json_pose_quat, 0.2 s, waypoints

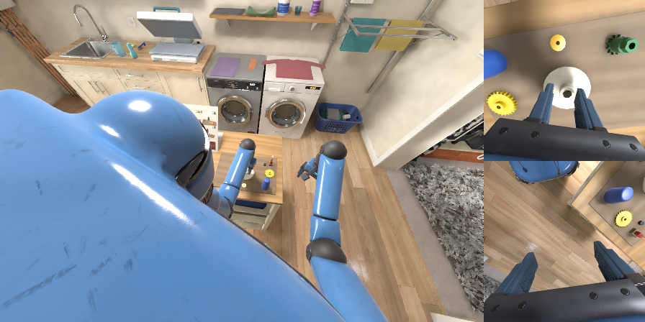R 525 92 238, 0 0 -100, 0 100 0, 94. L 429 399 69, -1 1 -100, -34 94 1, 36. Base. Camera 78 53 886, 38 42 -83, 74 -67 0
{"right": {"position": [0.525, 0.092, 0.238], "rotation": [0.002, 0.000, 1.000, 0.001], "gripper": 0.094}, "left": {"position": [0.429, 0.399, 0.069], "rotation": [0.002, 0.171, -0.985, -0.004], "gripper": 0.036}, "base": [0.000, 0.000, 0.000]}

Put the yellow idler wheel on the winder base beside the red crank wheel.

{"left": {"position": [0.469, 0.365, 0.061], "rotation": [-0.001, 0.171, -0.985, -0.001]}}
